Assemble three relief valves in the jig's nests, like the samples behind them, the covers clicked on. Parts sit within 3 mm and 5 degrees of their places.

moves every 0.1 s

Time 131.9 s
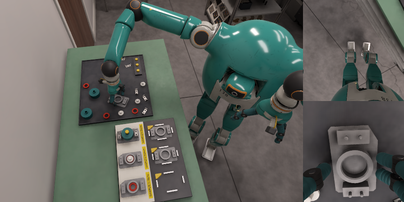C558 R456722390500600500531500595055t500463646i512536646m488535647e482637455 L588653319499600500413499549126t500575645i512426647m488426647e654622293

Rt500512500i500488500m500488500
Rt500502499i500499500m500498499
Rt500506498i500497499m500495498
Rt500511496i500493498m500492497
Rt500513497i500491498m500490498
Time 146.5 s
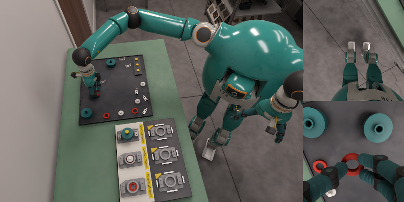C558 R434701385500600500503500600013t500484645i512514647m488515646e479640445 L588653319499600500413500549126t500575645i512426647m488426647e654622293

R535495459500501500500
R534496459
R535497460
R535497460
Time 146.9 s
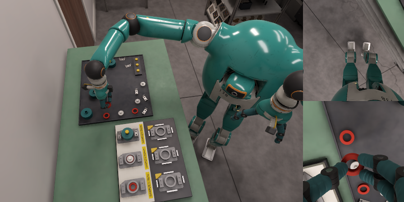C558 R450699367500600501504499600013t500484645i512514647m488515646e478643438 L588653319499600500413500549126t500575645i512426647m488426647e654622293

R535498459499501500500
R535499459
R535500459
R535500460500501499500
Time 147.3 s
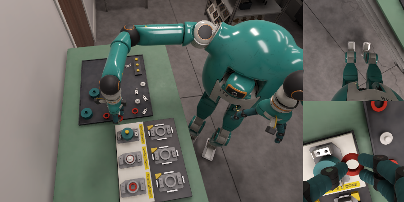C558 R466699349500600500505500600013t500484645i512514647m488515646e477647425 L588653319499600500413500549126t500575645i512426647m488426647e654622293

R535501460
R535502459
R535502459
R534503460500501501500
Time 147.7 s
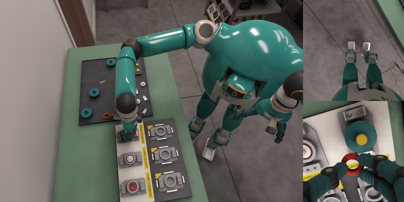C558 R482700331500600500506500600013t500484645i512514647m488515646e479652407 L588653319499600500413500549126t500575645i512426647m488426647e654622293

R535504459
R535504459
R535505460
R535507460500501500500
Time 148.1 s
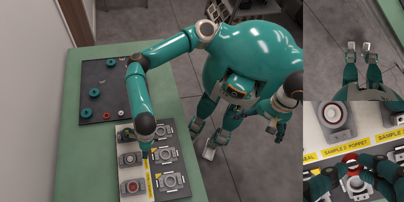C558 R498702313500600501507499600013t500484645i512514647m488515646e487654389 L588653319499600500413500549126t500575645i512426647m488426647e654622293

R535508460
R535510460499501500500
R534512461
R531516464
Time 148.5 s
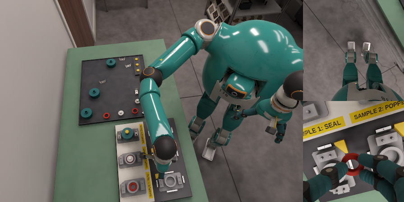C558 R513707296500600500508500600013t500484645i512514647m488515646e500655371 L588653319499600500413500549126t500575645i512426647m488426647e654622293

R528518468
R520518477
R512515487499501500500
R505509494
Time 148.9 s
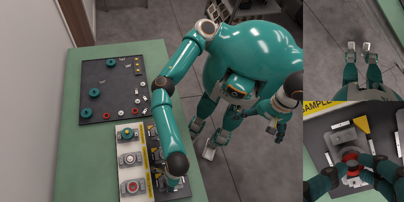C558 R521714287500600500509500600013t500484645i512514647m488515646e512657362 L588653319499600500413499549126t500575645i512426647m488426647e654622293

R501503499500500500500
hold
R500500500
hold
R500502500
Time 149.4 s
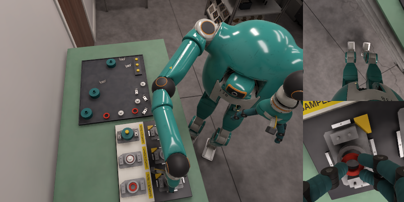C558 R521714287500600500508500600013t500484645i512514647m488515646e512658361 L588653319499600500413499549126t500575645i512426647m488426647e654622293

R500503499
R500504499
R500505500
R500506501
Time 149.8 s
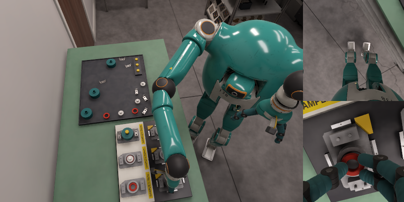C558 R521716287500600500509500600013t500484645i512514647m488515646e513659361 L588653319499600500413499549126t500575645i512426647m488426647e654622293

R500506500
hold
R500501500
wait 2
R500501500t500507497i500495498m500495498
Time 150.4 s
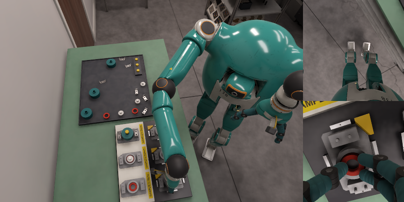C558 R521718287500600500508500600013t500484645i512514647m488515646e513659361 L588653319499600500413499549126t500575645i512426647m488426647e654622293

Rt500502499i500499499m500499499
Rt500497500i500504500m500503500
R500499500t500496500i500505500m500504500
R500494500t500495500i500506500m500504500
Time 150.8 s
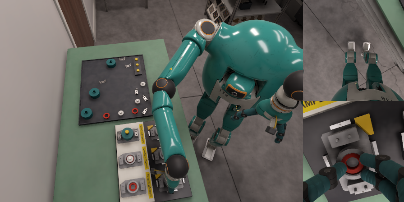C558 R521717287500600500508500600018t500482645i512517646m488517646e513659361 L588653319499600500413499549126t500575645i512426647m488426647e654622293

R500488500t500497500i500503500
R500483500t500499500m500501500
R500482500
R500489500
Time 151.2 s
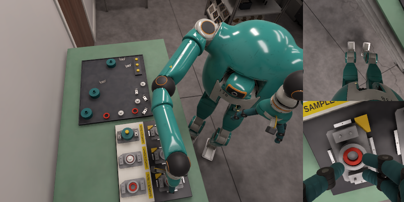C558 R521711287500600500508500600022t500480645i512519646m488519646e512656361 L588653319499600500413499549126t500575645i512426647m488426647e654622293

hold
hold
hold
R494491506t500499500i500501500m500501500
R487483514
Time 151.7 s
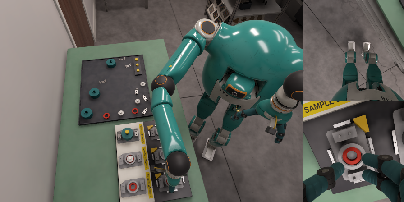C558 R520709288500600500508500600022t500480645i512519646m488519646e511655362 L588653319499600500413499549126t500575645i512426647m488426647e654622293

R477481524500501500500
R468483533500502500500
R464486538
R463490539500501500500
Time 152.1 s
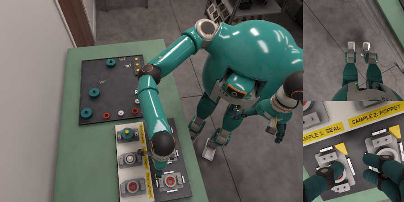C558 R507701301500600499510501599024t500479645i512520646m488520646e497653375 L588653319499600500413499549126t500575645i512426647m488426647e654622293

R462493539501501500500
R463495539501501500500
R463497539500502500500
R462499540
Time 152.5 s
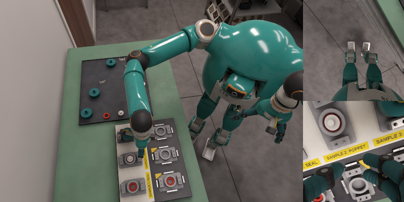C558 R491699318499600499513501599024t500479645i512520646m488520646e485652392 L588653319499600500413499549126t500575645i512426647m488426647e654622293

R461500540501501500500
R463501539501501499500
R463503539500502499500
R462504540500502500500
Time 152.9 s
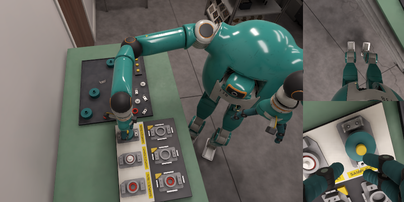C558 R473700336500600500515500599024t500479645i512520646m488520646e479650410 L588653319499600500413499549126t500575645i512426647m488426647e654622293

R462506539
R463508539501501500500
R464511538500502500500
R464514538
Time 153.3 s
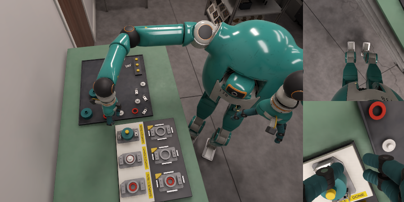C558 R457703353500600500517500599024t500479645i512520646m488520646e477648425 L588653319499600500413499549126t500575645i512426647m488426647e654622293

R467518535500501500500
R471521530
R480521520500501500500
R489519511
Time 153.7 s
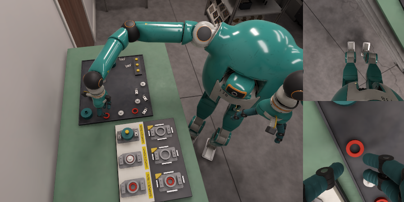C558 R444712366500600500518500598024t500479645i512520646m488520646e477649433 L588653319499600500413499549126t500575645i512426647m488426647e654622293

R496511505
hold
hold
hold
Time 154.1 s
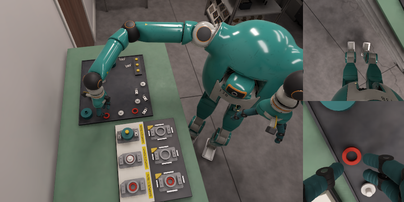C558 R443715367500600500519500598024t500479645i512520646m488520646e477650434 L588653319499600500413499549126t500575645i512426647m488426647e654622293

R500506498
R500513498501500500500
R500517499
R500517499
